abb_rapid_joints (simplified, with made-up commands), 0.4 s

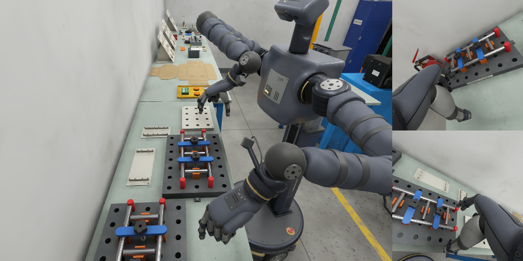R joints 121 2 -98 110 91 -100 134, 406 40 1086, 0 0 -100, 86 -51 1, 90, tips 14 -5 124, 24 99 126, 6 99 125, -10 40 66, -22 39 59. L joints 70 79 -60 96 77 -65 18, 551 467 1032, 0 0 -100, -100 -1 0, 54, tips 15 0 124, 15 -94 126, 6 -43 74, -10 -40 66, -22 -39 59. Torso joints 687. Base. Camera 698 717 1504, -25 -78 -57, -95 30 1
T_ROB_R: MoveAbsJ [121.4,1.9,-97.9,110.3,91.3,-100.4,134.3], v10, fine, tool0;
T_ROB_R: g_MoveTo 89.5;
T_ROB_R: Set_thumb [14.5,-5.5,124.2];
T_ROB_R: Set_index [23.6,99.1,125.6];
T_ROB_R: Set_middle [6.3,99.0,125.5];
T_ROB_R: Set_ring [-9.6,40.3,65.6];
T_ROB_R: Set_little [-21.5,39.5,59.2];
T_ROB_L: MoveAbsJ [70.1,79.1,-59.9,96.3,76.7,-65.3,17.9], v10, fine, tool0;
T_ROB_L: g_MoveTo 54.3;
T_ROB_L: Set_thumb [14.9,0.4,124.5];
T_ROB_L: Set_index [14.9,-94.4,125.6];
T_ROB_L: Set_middle [6.3,-43.5,74.4];
T_ROB_L: Set_ring [-9.9,-40.1,65.9];
T_ROB_L: Set_little [-21.5,-39.4,59.4];
Set_torso [687.0];
Set_base [0.0,0.0,0.0];

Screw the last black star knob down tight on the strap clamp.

T_ROB_R: MoveAbsJ [122.3,1.9,-93.8,116.9,90.8,-99.0,132.0], v150, fine, tool0;
T_ROB_R: g_MoveTo 89.4;
T_ROB_R: Set_thumb [14.5,-5.6,124.2];
T_ROB_R: Set_index [23.5,98.8,125.5];
T_ROB_R: Set_middle [6.2,99.0,125.5];
T_ROB_R: Set_ring [-9.6,40.4,65.7];
T_ROB_R: Set_little [-21.3,39.5,58.9];
T_ROB_L: MoveAbsJ [70.1,79.1,-60.0,96.3,76.6,-65.3,17.8], v10, fine, tool0;
T_ROB_L: g_MoveTo 54.2;
T_ROB_L: Set_thumb [14.9,0.3,124.5];
T_ROB_L: Set_index [14.9,-94.6,125.6];
T_ROB_L: Set_middle [6.4,-43.6,73.8];
T_ROB_L: Set_ring [-10.0,-40.1,65.9];
T_ROB_L: Set_little [-21.2,-39.3,58.8];
Set_base [0.1,0.0,0.0];
